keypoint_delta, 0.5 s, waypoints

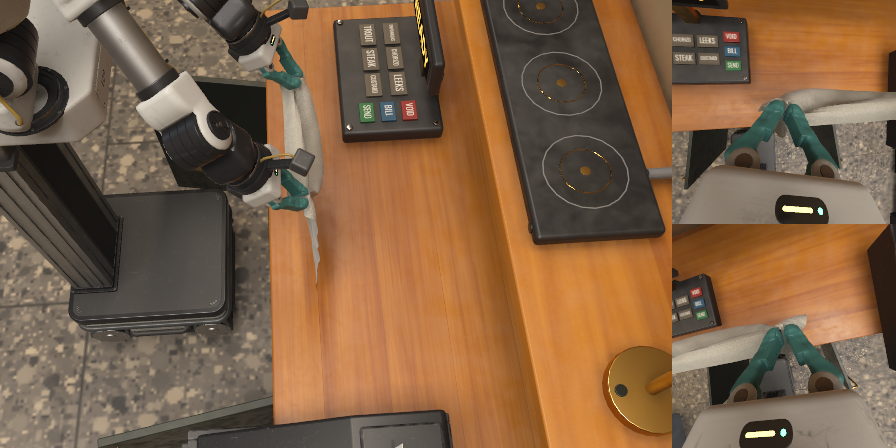R -56 813 450, 57 82 4, 6 0 -100, 2. L -69 814 661, 56 82 -10, -19 1 -98, 1. Camera 2013, 0 89 45, 100 0 0

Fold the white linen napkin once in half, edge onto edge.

R556557502519484507520484498 L557555508517487498516487489
